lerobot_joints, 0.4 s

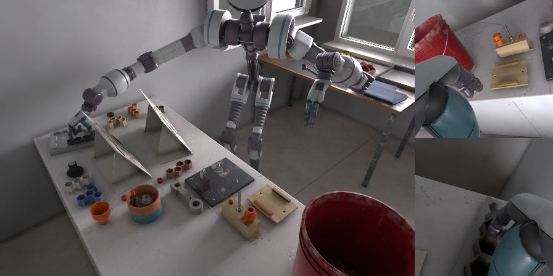R joints 56 61 -27 64 49 -48 44, 768 -773 51, 12 13 -98, 72 -70 0, 59, tips 22 5 154, 22 113 155, 8 56 78. L joints 9 61 36 139 62 -88 28, 490 436 317, 0 0 -100, -100 0 0, 119, tips 21 14 152, 30 -130 154, 6 -130 154. Torso joints 434. Base. Camera 1724 465 1028, -74 -33 -59, -40 92 -2
{"right_j1.pos": 56.2, "right_j2.pos": 61.1, "right_j3.pos": -27.4, "right_j4.pos": 64.0, "right_j5.pos": 48.8, "right_j6.pos": -47.9, "right_j7.pos": 44.2, "right_grip.pos": 49, "right_thumb_x.pos": 22.4, "right_thumb_y.pos": 5.1, "right_thumb_z.pos": 153.8, "right_index_x.pos": 22.1, "right_index_y.pos": 112.9, "right_index_z.pos": 155.0, "right_middle_x.pos": 8.5, "right_middle_y.pos": 55.5, "right_middle_z.pos": 78.4, "left_j1.pos": 9.1, "left_j2.pos": 60.9, "left_j3.pos": 36.0, "left_j4.pos": 139.3, "left_j5.pos": 62.4, "left_j6.pos": -87.9, "left_j7.pos": 28.5, "left_grip.pos": 100, "left_thumb_x.pos": 21.4, "left_thumb_y.pos": 13.5, "left_thumb_z.pos": 151.9, "left_index_x.pos": 29.9, "left_index_y.pos": -129.6, "left_index_z.pos": 153.6, "left_middle_x.pos": 5.8, "left_middle_y.pos": -130.1, "left_middle_z.pos": 154.5, "t1.pos": 433.9, "forward.pos": 0.0, "left.pos": 0.0, "turn_left.pos": 0.0}

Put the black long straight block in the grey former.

{"right_j1.pos": 56.0, "right_j2.pos": 61.0, "right_j3.pos": -27.3, "right_j4.pos": 64.0, "right_j5.pos": 48.4, "right_j6.pos": -47.5, "right_j7.pos": 44.6, "right_grip.pos": 37, "right_thumb_x.pos": 23.0, "right_thumb_y.pos": 26.4, "right_thumb_z.pos": 153.2, "right_index_x.pos": 23.2, "right_index_y.pos": 89.7, "right_index_z.pos": 154.9, "right_middle_x.pos": 8.5, "right_middle_y.pos": 55.6, "right_middle_z.pos": 79.2, "left_j1.pos": 9.0, "left_j2.pos": 60.9, "left_j3.pos": 36.0, "left_j4.pos": 139.3, "left_j5.pos": 62.4, "left_j6.pos": -87.9, "left_j7.pos": 28.4, "left_grip.pos": 100, "left_thumb_x.pos": 21.4, "left_thumb_y.pos": 13.5, "left_thumb_z.pos": 151.9, "left_index_x.pos": 29.9, "left_index_y.pos": -129.6, "left_index_z.pos": 153.6, "left_middle_x.pos": 5.7, "left_middle_y.pos": -130.1, "left_middle_z.pos": 154.5, "t1.pos": 434.0, "forward.pos": -0.1, "left.pos": 0.0, "turn_left.pos": 0.0}
